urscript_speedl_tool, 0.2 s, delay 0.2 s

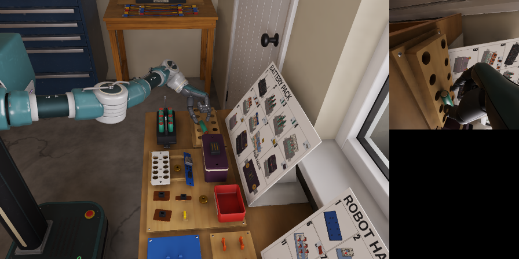R 43 711 885, 19 71 -68, 96 1 27, 17, tips 15 25 125, 15 69 125, 6 44 74, -10 41 66, -21 39 60. Camera 758, 2 65 76, 100 -2 0

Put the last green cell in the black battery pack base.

speedl(in_tool([0.008, 0.003, 0.013, 0.00, 0.00, 0.00]), a=5)
rq_move(211)
set_thumb([0.000, 0.000, 0.000])
set_index([0.000, 0.000, 0.000])
set_middle([0.000, 0.000, 0.000])
set_ring([0.000, 0.000, 0.000])
set_little([0.000, 0.000, 0.000])
